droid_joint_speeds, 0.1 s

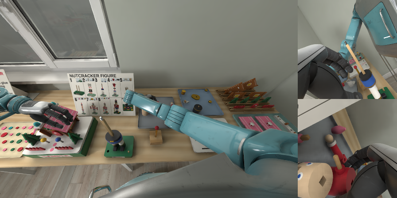R joints 51 -5 -53 46 -10 -103 62, 519 -169 59, -34 -45 -83, 80 -60 0, 65, tips 15 7 125, 24 87 126, 6 87 125. L joints 60 56 -58 76 142 -95 -80, 391 254 261, -33 -47 -82, 13 84 -53, 43, tips 15 -18 124, 24 -76 126, 7 -76 126. Torso joints 418. Base. Head -16 48. Camera 111 -22 623, 64 -18 -74, -28 -96 0

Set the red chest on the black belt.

[0.04, -0.03, -0.14, -0.23, 0.14, 0.17, 0.12, 0.32, 0.000, 0.000, 0.000, 0.000, 0.000, 0.000, 0.000, 0.000, 0.000, 0.01, 0.00, 0.00, 0.00, 0.00, 0.00, 0.01, 0.56, 0.000, 0.000, 0.000, 0.000, 0.000, 0.000, 0.000, 0.000, 0.000, -0.004, 0.000, 0.000, 0.00, 0.00, 0.00]
